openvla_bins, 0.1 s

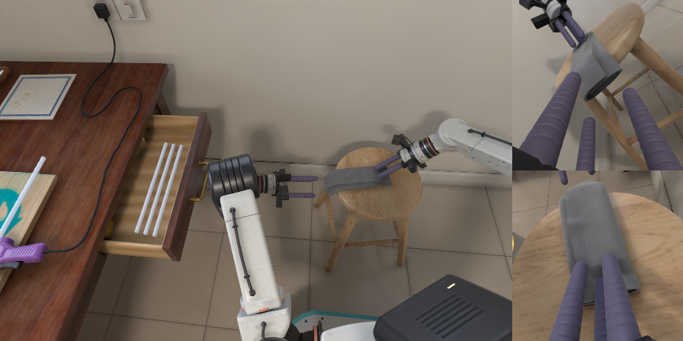R 418 7 1144, -66 45 60, -42 -88 20, 22. L 191 48 1170, 99 1 11, 0 100 -8, 58. Camera 1460, -8 -56 -83

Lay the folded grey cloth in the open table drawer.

128 128 128 128 128 128 48 129 129 129 128 128 128 136
